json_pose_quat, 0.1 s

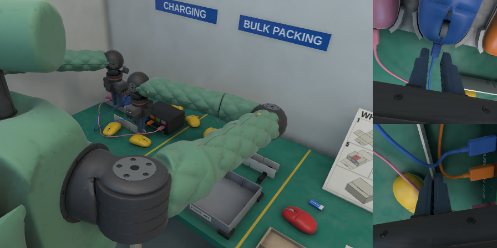R 655 62 37, 0 -1 -100, 95 -30 0, 1. L 770 245 55, 0 0 -100, -30 -95 0, 18. Base. Camera -251 -452 750, 79 27 -55, 35 -93 4
{"right": {"position": [0.655, 0.062, 0.037], "rotation": [0.002, 0.806, 0.592, -0.003], "gripper": 0.001}, "left": {"position": [0.770, 0.245, 0.055], "rotation": [0.001, 0.989, -0.150, -0.001], "gripper": 0.018}, "base": [0.000, 0.000, 0.000]}

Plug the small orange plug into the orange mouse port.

{"right": {"position": [0.654, 0.062, 0.038], "gripper": 0.000}, "left": {"position": [0.771, 0.243, 0.090], "rotation": [-0.001, 0.986, -0.165, -0.004]}}
